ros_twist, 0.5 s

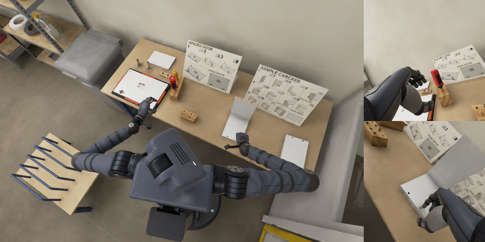R 387 -294 50, 2 0 -100, 100 8 2, 14, tips 15 26 124, 15 68 126, 6 43 74, -10 40 66, -22 39 59. L 498 262 244, 60 -31 -74, -78 -3 -62, 49, tips 15 -15 124, 21 -79 125, 4 -79 125, -12 -79 122, -28 -82 109. Base. Camera -19 -124 1282, 38 17 -91, 16 -98 -11

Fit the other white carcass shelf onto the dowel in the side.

right_twist: {linear: {x: 0.022, y: 0.015, z: 0.135}, angular: {x: 0.08, y: -0.17, z: 0.00}}
right_gripper: {position: 0.015}
right_thumb: {thumb_x: 0.000, thumb_y: 0.000, thumb_z: 0.000}
right_index: {index_x: 0.000, index_y: -0.007, index_z: -0.001}
right_middle: {middle_x: 0.000, middle_y: 0.000, middle_z: 0.000}
right_ring: {ring_x: 0.000, ring_y: 0.000, ring_z: 0.000}
right_little: {little_x: 0.000, little_y: 0.000, little_z: 0.000}
left_twist: {linear: {x: 0.000, y: 0.000, z: 0.000}, angular: {x: 0.00, y: 0.00, z: 0.00}}
left_gripper: {position: 0.050}
left_thumb: {thumb_x: 0.000, thumb_y: 0.000, thumb_z: 0.000}
left_index: {index_x: 0.000, index_y: 0.000, index_z: 0.000}
left_middle: {middle_x: 0.000, middle_y: 0.000, middle_z: 0.000}
left_ring: {ring_x: 0.000, ring_y: 0.000, ring_z: 0.000}
left_little: {little_x: 0.000, little_y: 0.000, little_z: 0.000}
cmd_vel: {linear: {x: 0.000, y: 0.000}, angular: {z: 0.000}}
